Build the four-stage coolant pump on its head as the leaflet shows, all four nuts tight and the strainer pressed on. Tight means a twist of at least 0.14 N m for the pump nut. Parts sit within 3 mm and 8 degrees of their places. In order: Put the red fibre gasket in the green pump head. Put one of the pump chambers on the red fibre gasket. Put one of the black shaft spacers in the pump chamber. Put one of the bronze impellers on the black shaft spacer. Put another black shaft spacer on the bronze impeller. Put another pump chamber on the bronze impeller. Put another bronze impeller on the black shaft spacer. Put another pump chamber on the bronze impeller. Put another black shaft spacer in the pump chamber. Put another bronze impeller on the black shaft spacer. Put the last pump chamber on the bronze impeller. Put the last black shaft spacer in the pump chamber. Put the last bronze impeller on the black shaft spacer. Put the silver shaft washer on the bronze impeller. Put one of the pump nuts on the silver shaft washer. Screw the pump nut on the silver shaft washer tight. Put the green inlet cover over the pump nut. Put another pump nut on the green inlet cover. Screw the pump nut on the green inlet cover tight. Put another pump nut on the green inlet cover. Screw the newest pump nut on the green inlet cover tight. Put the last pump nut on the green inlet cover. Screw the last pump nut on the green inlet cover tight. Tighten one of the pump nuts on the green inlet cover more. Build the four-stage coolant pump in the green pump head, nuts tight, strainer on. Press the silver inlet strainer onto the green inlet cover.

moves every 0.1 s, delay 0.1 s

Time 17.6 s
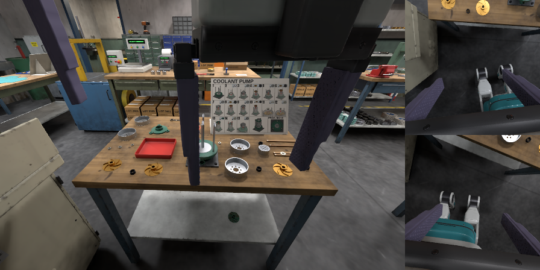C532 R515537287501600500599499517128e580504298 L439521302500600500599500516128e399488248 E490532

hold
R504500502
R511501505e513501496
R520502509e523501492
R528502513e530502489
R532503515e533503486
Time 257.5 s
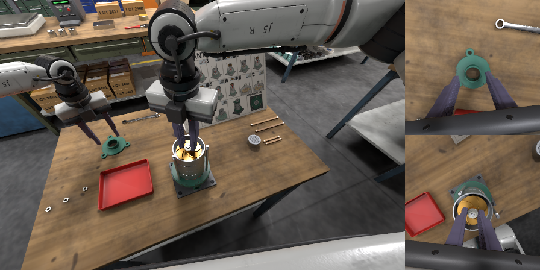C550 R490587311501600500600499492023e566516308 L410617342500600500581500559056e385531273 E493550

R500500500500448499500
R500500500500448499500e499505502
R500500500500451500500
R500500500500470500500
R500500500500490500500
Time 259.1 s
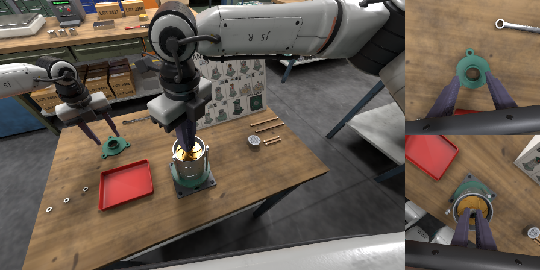C550 R491587312500600501574499568013e566519309 L410618342500600500581500559056e385531274 E493550

R501501500500551500497e499491497
R500501500500552500497
R500501500500552500500
R500501500500553500497
R500501500500553500497
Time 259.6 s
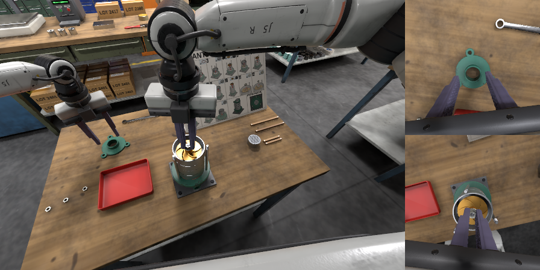C550 R491586312501600501599499485013e565515308 L410617342500600500581500559056e385531273 E493550

R500501500500552500500e499489497
R500501500500552500497
R500501500500553500497
R500501500500553501497
R500501500500552501497e499489496
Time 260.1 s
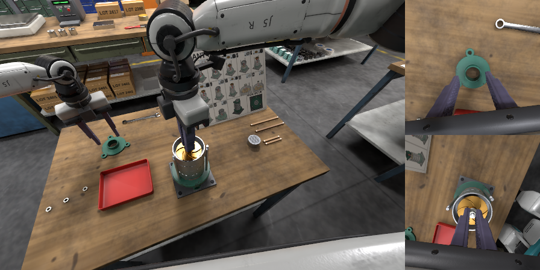C550 R491587311501600500531499405013e565509306 L410617342500600500581500559056e385531274 E493550

R499501500500552500500
R499501501500552500500
R499501501500552500500
R499501501500553500500e496486494
R500501501501553500500
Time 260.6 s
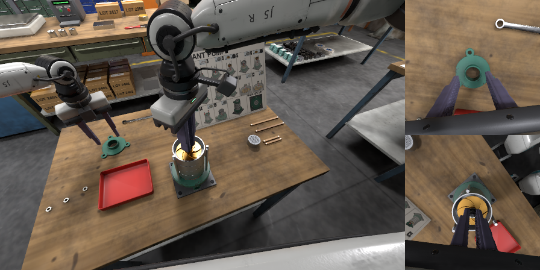C550 R490587311500600499444499417013e563505305 L410617342500600500581500559056e385531274 E493550

R500501501501552500500
R500501501501552500500
R500501501500553500500
R500501501500552500500e493485491
R500501501500552500500
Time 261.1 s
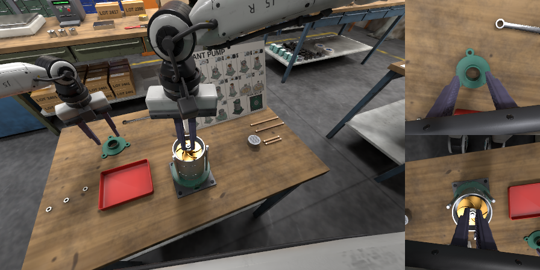C550 R490587312499600499400499503013e562498301 L410617342500600500581500559056e385531274 E493550

R500501501501553499500
R500501501501552499500
R500501501500552500500
R500501501500549500500
R500501501500530500500
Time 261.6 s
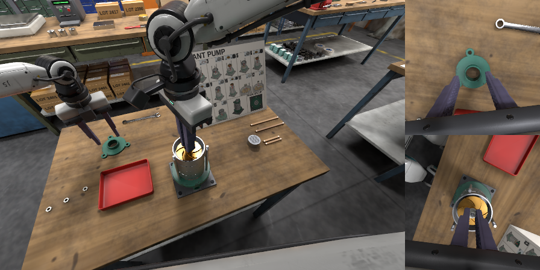C550 R490587312499600500448499586013e557489295 L410617342500600500581500559056e385531274 E493550

R501501501500510499500
hold
hold
R500501501501499500514
R500501501501499500510
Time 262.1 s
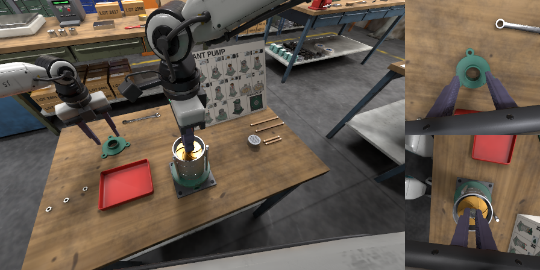C550 R490587312500600500464500593013e556487294 L410617342500600500581500559056e385531274 E493550

hold
hold
R500500499
hold
R500500500500489500500
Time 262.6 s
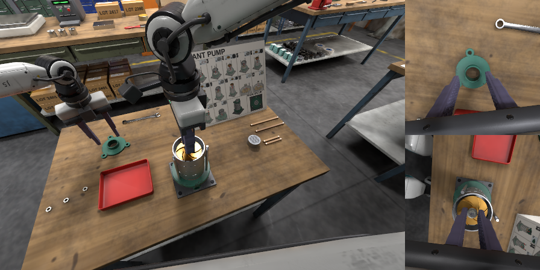C550 R490588312500600501464499593023e555487294 L410617342500600500581500559056e385531274 E493550

R500500500500469500500
R500500500500455500500
R500500500500451500500
R500500500500450500500
R500500500500450500500
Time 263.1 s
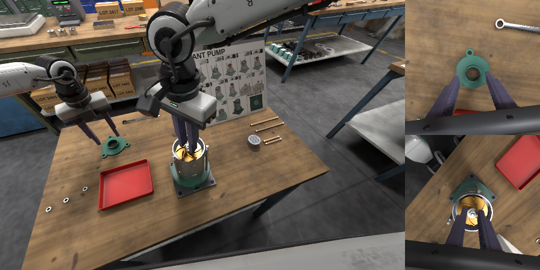C550 R490587312499600501413499548023e559492298 L410617342500600500581500559056e385531273 E493550

R500500500500451500500e505512507
R500500500500451500500
R500500500500450500500
R500500501500450500500
R500501500500451500500
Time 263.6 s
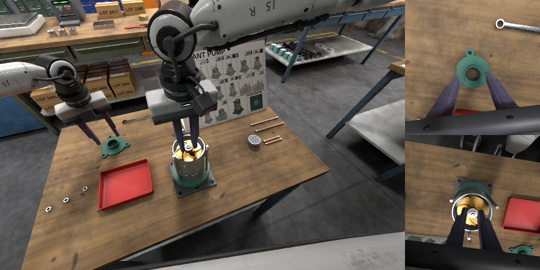C550 R490587311499600500410499456023e562499302 L410617342500600500581500559056e385531273 E493550

R500501500500451500500e502510505
R500500500500450500500
R500499500500450500500
R500500500500451500500
R500500500500451500500
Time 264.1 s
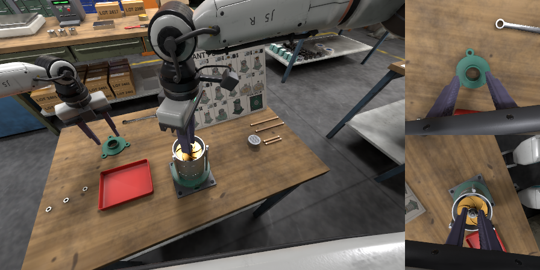C550 R490587311500600499483499401023e564506305 L410617342500600500581500559056e385531273 E493550

R500500500500451500500
R500500500500450500500e501507502
R500500500500450500500
R500500500500451500500
R500501500500451500500
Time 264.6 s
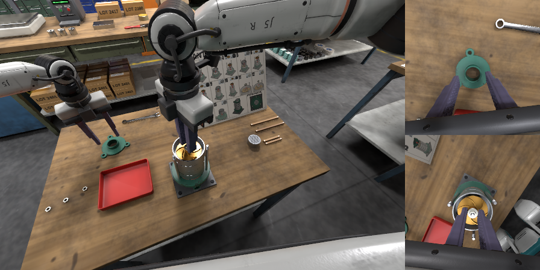C550 R490587311500600500570500429023e565511307 L410617342500600500581500559056e385531273 E493550

R500500500500450500500
R500500499500462499500
R500500500500482500500
hold
R500500500
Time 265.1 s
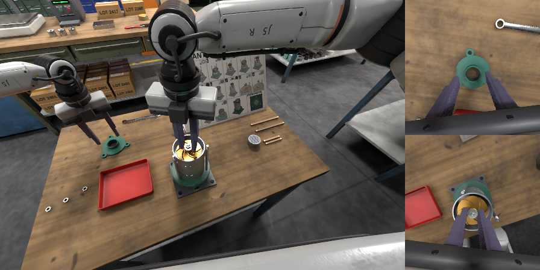C550 R491587312500600500599500485023e566516308 L410617342500600500581500559056e385531273 E493550

R500500499500501500485
hold
hold
hold
hold
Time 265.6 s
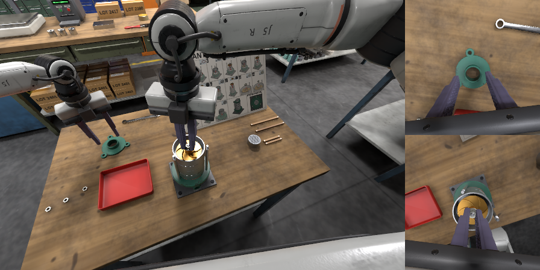C550 R491587311500600500599500484012e566516308 L410617342500600500581500559056e385531273 E493550

hold
R500500501500506499500e498495499
R500500501500517499500
R500500501501525500500
R500500501501527500500
R500500501500521500500
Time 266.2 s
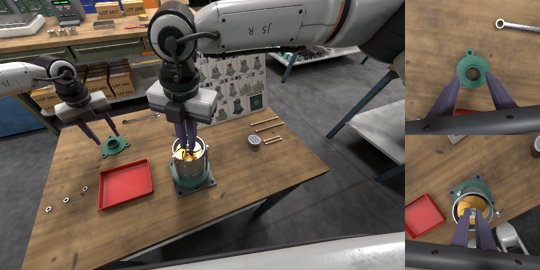C550 R491587311501600500593499463012e565514308 L410617342500600500581500559056e385531274 E493550

R500500501500510500500
hold
hold
R500500500500522500500
R500500500500541500500
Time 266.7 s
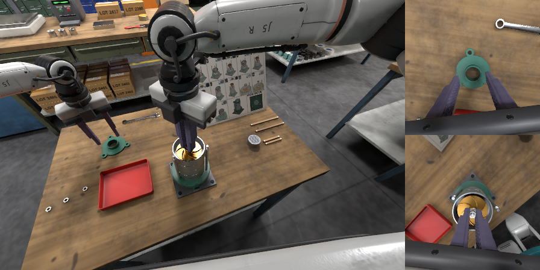C550 R490587311501600500584499446012e565514308 L410617342500600500581500559056e385531274 E493550

R500500500500529500500
R500500500500510500500e499494498
hold
hold
R500500500501522500500
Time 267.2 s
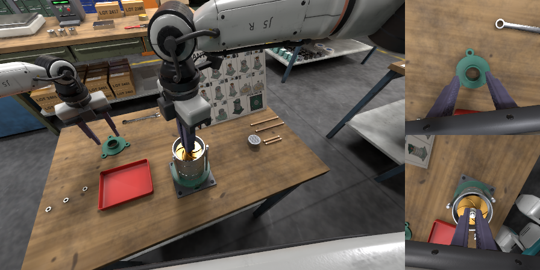C550 R490587311500600499556499417012e565511307 L410617342500600500581500559056e385531273 E493550

R500500500501541500500
R500500500500529500500
R500500500500510500500
hold
hold
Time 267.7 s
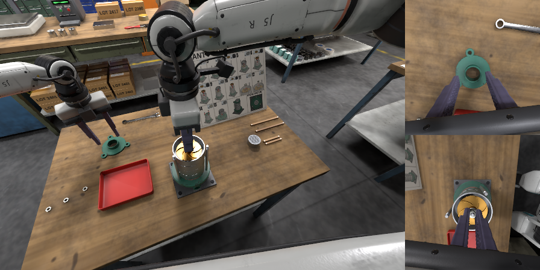C550 R490587311500600499519499402012e565509306 L410617342500600500581500559056e385531273 E493550

R500500500500522500500
R500500500500541500500
R500500500500530500500
hold
hold
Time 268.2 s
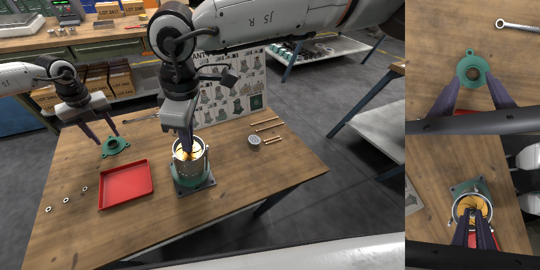C550 R490587311500600499481499402012e564507306 L410617342500600500581500559056e385531273 E493550

hold
R500500500500522500500e499492497
R500500500500541500500
R500500500500530500500
R500500500500511500500
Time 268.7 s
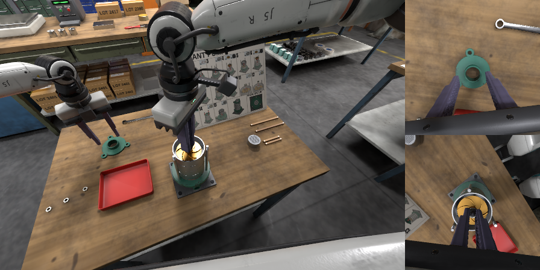C550 R490587311500600499451499413012e563505305 L410617342500600500581500559056e385531273 E493550

hold
hold
R500500500500510500500
R501500499500519500500
R501500500500523500500
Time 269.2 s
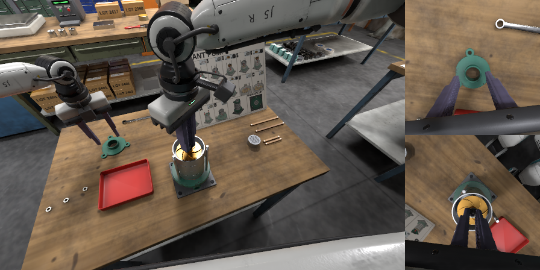C550 R490587311500600499435499424012e563503304 L410617342500600500581500559056e385531273 E493550

R500500500500522500500
R500500500500514500500
hold
hold
R500500500500510500500
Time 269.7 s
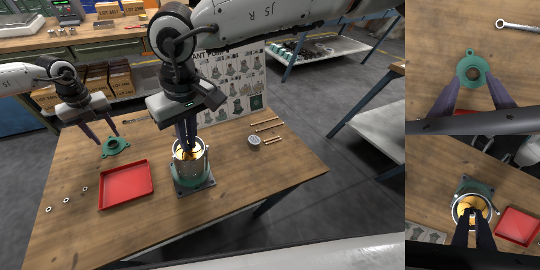C550 R490587311499600500418499442012e563502303 L410617342500600500581500559056e385531273 E493550

R500500500500519500500
R500500500500523500500
R500500500500522500500
R500500500500514500500e497494496
hold
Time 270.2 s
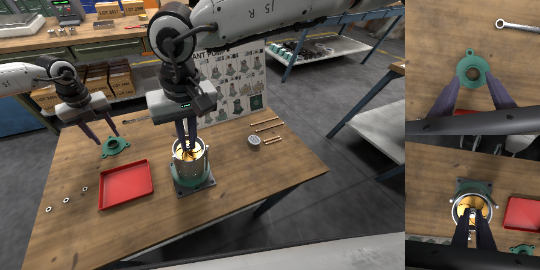C550 R490587312499600500405499470012e562500302 L410617342500600500581500559056e385531273 E493550

hold
hold
R500500500500510500500
R500500500500520500500
R500500500500523500500
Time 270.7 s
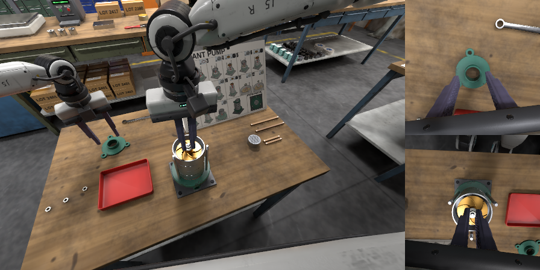C550 R490587312499600500402499479012e562498301 L410617342500600500581500559056e385531273 E493550

R500500500500522500500
R500500500500514500500
hold
hold
R500500500500511500500
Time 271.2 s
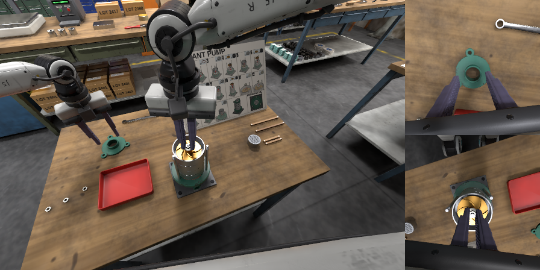C550 R490587312499600500400499508012e561496300 L410617342500600500581500559056e385531273 E493550

R500500500500520500500
R500500500500523500500
R500500500500522500500
R500500499500514500500
hold
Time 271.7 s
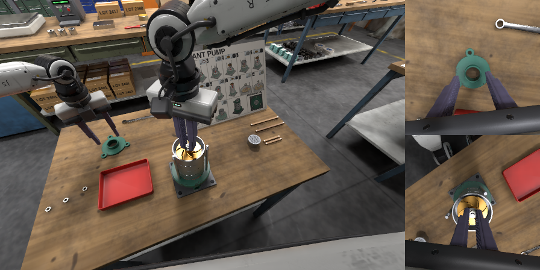C550 R490587312499600500408499538014e560494299 L410617342500600500581500559056e385531273 E493550

hold
R500500500500501500515
R500500500500501500510
hold
hold
R500500500500500500500
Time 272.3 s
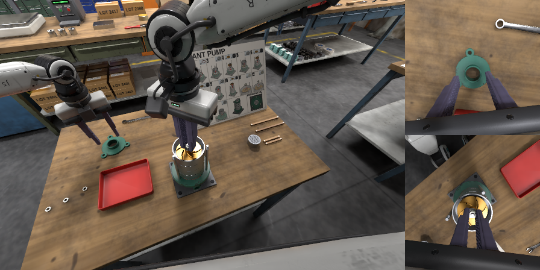C550 R490587312499600501409499542020e560493298 L410617342500600500581500559056e385531273 E493550

hold
hold
hold
R500492500500494500500 L500503500
R501485501500486500503 L500506499500500500503
R503481502500478500500 L500509499
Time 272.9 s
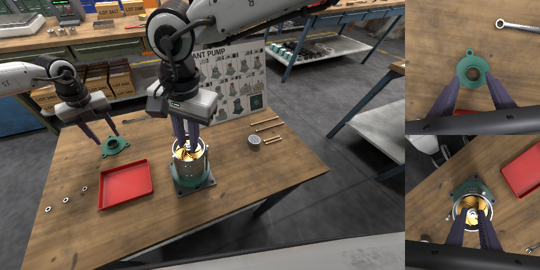C550 R490585312499600501407499536024e561493298 L410618342500600500581500559056e385532273 E493550

R507482503500471500506 L501511500
R512489506500467500500 L501512500500500500496
R516497508500465499500e517508504 L500512500500500500495
R518500509500464499500 L500511500
R518501510500464500505 L500510500500500500505
